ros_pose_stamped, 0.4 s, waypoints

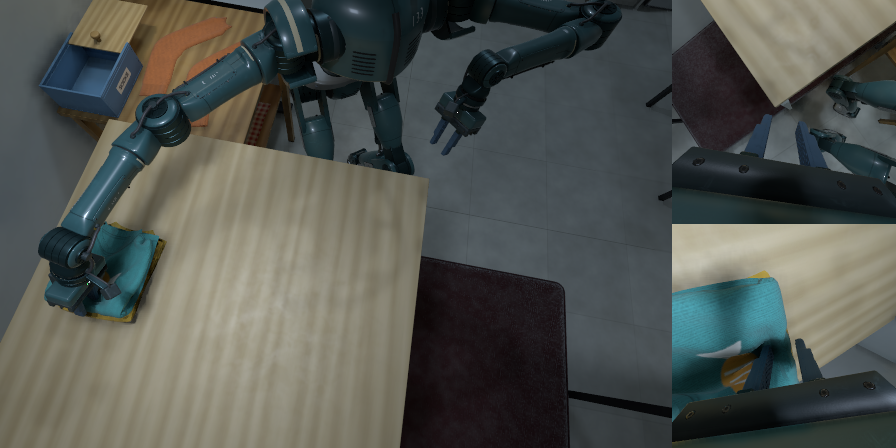R 391 -835 73, 22 -41 -88, 75 -50 42, 32. L 339 77 106, 22 -33 -92, -97 -16 -17, 34. Base. Camera 679 -392 884, -29 16 -94, 39 92 4
right_pose: {position: {x: 0.3906, y: -0.8351, z: 0.0732}, orientation: {x: 0.867, y: 0.437, z: 0.007, w: 0.240}}
right_gripper: {position: 0.0320}
left_pose: {position: {x: 0.3386, y: 0.0771, z: 0.1058}, orientation: {x: 0.736, y: -0.646, z: 0.194, w: 0.054}}
left_gripper: {position: 0.0343}
base: {forward: 0.0000, left: 0.0000, turn_left: 0.000}

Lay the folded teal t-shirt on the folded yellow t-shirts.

right_pose: {position: {x: 0.3922, y: -0.8352, z: 0.0805}, orientation: {x: 0.867, y: 0.437, z: 0.007, w: 0.241}}
right_gripper: {position: 0.0337}
left_pose: {position: {x: 0.3385, y: 0.0771, z: 0.1057}, orientation: {x: 0.736, y: -0.646, z: 0.194, w: 0.054}}
